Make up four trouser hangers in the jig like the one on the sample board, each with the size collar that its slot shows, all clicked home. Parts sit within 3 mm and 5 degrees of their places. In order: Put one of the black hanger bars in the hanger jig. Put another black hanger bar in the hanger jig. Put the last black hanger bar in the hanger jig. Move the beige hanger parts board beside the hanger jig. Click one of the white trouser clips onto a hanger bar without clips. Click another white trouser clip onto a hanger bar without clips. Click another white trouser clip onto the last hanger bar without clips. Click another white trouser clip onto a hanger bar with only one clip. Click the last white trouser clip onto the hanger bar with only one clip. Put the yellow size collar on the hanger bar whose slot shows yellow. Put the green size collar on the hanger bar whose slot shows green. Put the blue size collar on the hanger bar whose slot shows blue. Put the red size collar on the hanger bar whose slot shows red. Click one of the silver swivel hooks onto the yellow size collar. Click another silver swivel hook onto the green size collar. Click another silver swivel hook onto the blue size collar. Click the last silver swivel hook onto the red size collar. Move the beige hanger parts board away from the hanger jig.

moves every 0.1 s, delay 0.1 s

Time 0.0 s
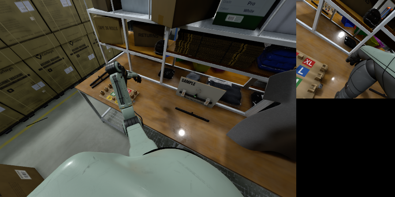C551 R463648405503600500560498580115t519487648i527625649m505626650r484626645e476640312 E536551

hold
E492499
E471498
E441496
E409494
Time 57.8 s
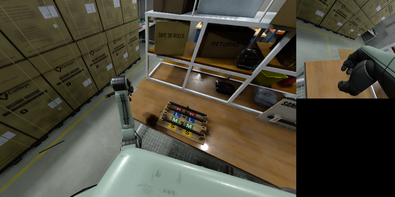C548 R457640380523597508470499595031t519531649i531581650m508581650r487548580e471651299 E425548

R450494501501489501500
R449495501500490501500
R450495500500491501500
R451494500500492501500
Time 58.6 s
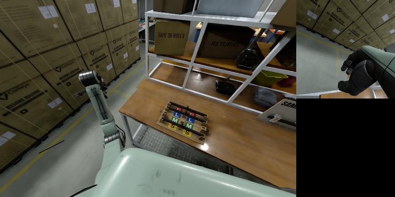C548 R414636381520597513449499586031t519531649i531581650m508581650r487548580e451642301 E425548

R482499499
R495500500
hold
R501500500
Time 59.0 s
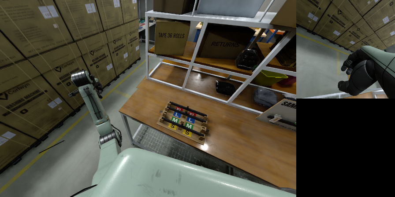C548 R410636381519597514449498586031t519531649i531581650m508581650r487548580e449641301 E425548

hold
B502500499
B505500497
B508500495
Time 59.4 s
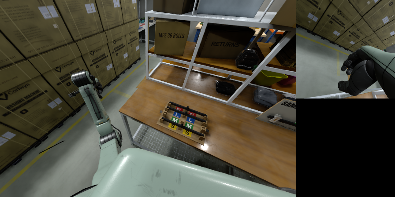C548 R410636381519597514449498586031t519531649i531581650m508581650r487548580e449641301 E425548

B512500493
B515500490
B519500488
B522500487
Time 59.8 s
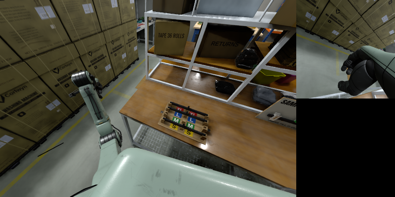C548 R410636381519597514449498586031t519531649i531581650m508581650r487548580e449642301 E425548

B525500485
B528500483
B532499481
B535499479
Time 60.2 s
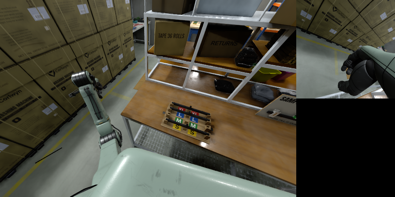C548 R410636381519597514449498586031t519531649i531581650m508581650r487548580e449642301 E425548

R500500501 B537499479
B540499477
B543499475
B545499474
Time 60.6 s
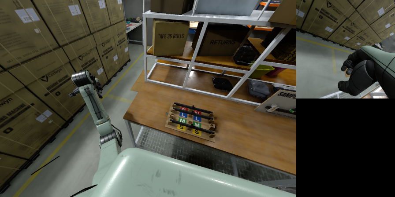C548 R410636382519597514449498586031t519531649i531581650m508581650r487548580e449641301 E425548

B548499472
B550499470
R500501500 B552498469
B555498467
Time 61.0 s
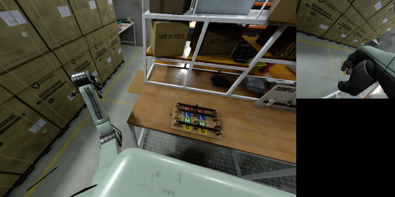C548 R410636381519597514449498586031t519531649i531581650m508581650r487548580e449642301 E425548

B557498468
B558498467
B560498465
B562498464
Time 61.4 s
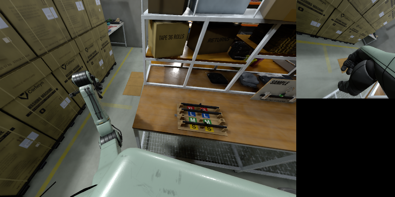C548 R410636381519597514449498586031t519531649i531581650m508581650r487548580e449642301 E425548

B563498464
B563498463
B564498462
B565497461
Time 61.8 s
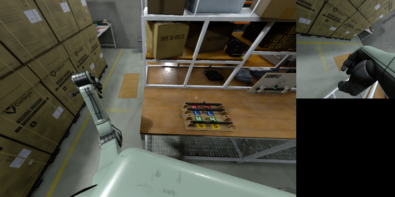C548 R410636381519597514449498586031t519531649i531581650m508581650r487548580e449642301 E425548

B566497461
R500500501 B566497463
B567497463
B567497462
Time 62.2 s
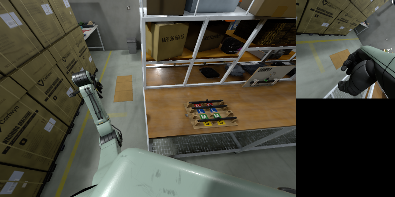C548 R410636382519597514449498586031t519531649i531581650m508581650r487548580e449641301 E425548

B566497462
B566497462
B566498463
B565498463
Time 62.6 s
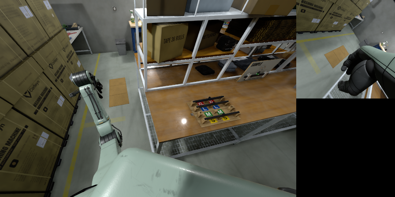C548 R410636382519597514449498586031t519531649i531581650m508581650r487548580e449641301 E425548

B564497462
B563497463
B562498466
B561498466
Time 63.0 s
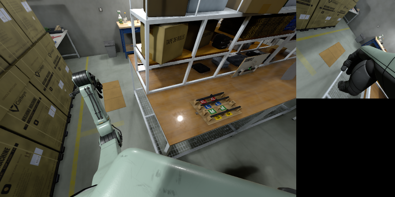C548 R410636381519597514449498586031t519531649i531581650m508581650r487548580e449641301 E425548

B559498465
B557498466
B555498468
B553498469
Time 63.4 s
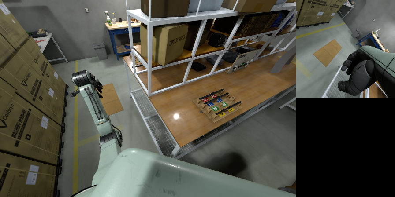C548 R410636381519597514449498586031t519531649i531581650m508581650r487548580e449641301 E425548

B551498470
B549498472
B547498474
B544499476
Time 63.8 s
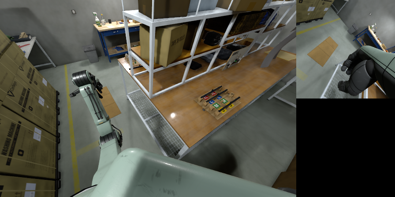C548 R410636382519597514449498586031t519531649i531581650m508581650r487548580e449641301 E425548

R500500500 B541499479
B539499479
B536499480
B533499482
